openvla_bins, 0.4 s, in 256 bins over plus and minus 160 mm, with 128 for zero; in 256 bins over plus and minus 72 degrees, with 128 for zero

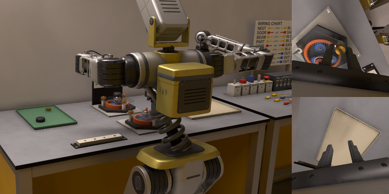R 258 -77 1899, -4 97 25, -94 -12 33, 40. L 38 75 1683, -4 97 25, -29 23 -93, 32. Base. Camera 1409, 4 -97 -25

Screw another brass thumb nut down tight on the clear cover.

128 128 128 128 128 128 92 128 128 128 128 125 127 73 128 128 128
